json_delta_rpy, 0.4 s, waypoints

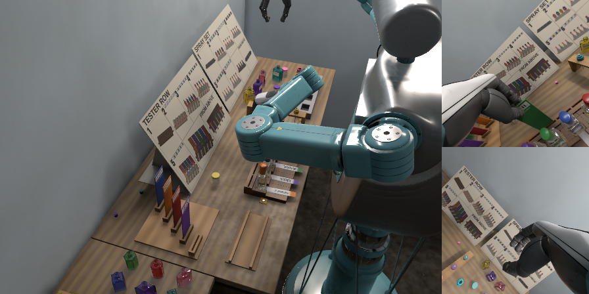R 466 -401 397, 0 0 -100, 98 18 0, 36, tips 14 22 125, 24 73 126, 6 72 126. L 401 -90 195, 9 1 -100, -100 -3 -9, 0, tips 15 -38 124, 24 -50 126, 6 -51 125. Base. Camera 148 934 1030, 27 -69 -67, -93 -36 0

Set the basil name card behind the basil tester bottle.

{"right": {"position": {"x": -0.3, "y": 0.2, "z": 0.1}, "thumb": {"thumb_x": 0.1, "thumb_y": -0.3, "thumb_z": 0.0}, "index": {"index_x": 0.0, "index_y": -0.4, "index_z": 0.0}, "middle": {"middle_x": 0.0, "middle_y": 0.1, "middle_z": 0.0}}, "left": {"position": {"x": 1.9, "y": 0.7, "z": -10.2}, "rotation": {"roll": -0.7, "pitch": 0.0, "yaw": 0.6}, "thumb": {"thumb_x": 1.5, "thumb_y": -8.6, "thumb_z": -2.3}, "index": {"index_x": -1.1, "index_y": 4.1, "index_z": -1.2}, "middle": {"middle_x": -0.2, "middle_y": 3.3, "middle_z": -1.7}}, "base": {"forward": 0.1, "left": 0.2, "turn_left": 0.0}}
